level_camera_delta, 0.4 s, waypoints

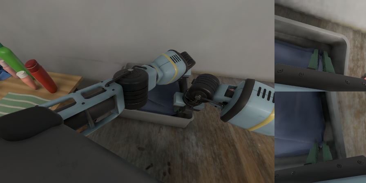R 201 447 276, -4 97 22, 98 9 -19, 14. L 247 450 511, 17 86 48, 98 -9 -19, 14. Base. Head 26 49. Camera 1258, 0 75 66, 100 0 0

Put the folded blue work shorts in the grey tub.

R502498500500500500514 L502498499500500500514 B500501500 E501500
